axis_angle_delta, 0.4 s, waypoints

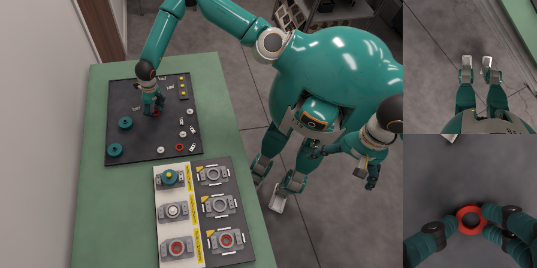R 287 -583 28, -1 0 -100, -100 1 1, 22, tips 0 -20 145, 12 19 146, -12 19 146. L 363 85 307, 0 0 -100, 0 -100 0, 126, tips 0 75 145, 12 -74 147, -12 -74 147. Base. Camera 779 -90 916, -47 -26 -85, -49 87 1

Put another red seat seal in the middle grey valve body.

right position: 0.0 0.0 0.1; gripper: 1.5; thumb: 0.0 0.4 -0.1; index: 0.0 -0.2 0.0; middle: 0.0 -0.2 0.0
left position: 0.0 0.0 0.0
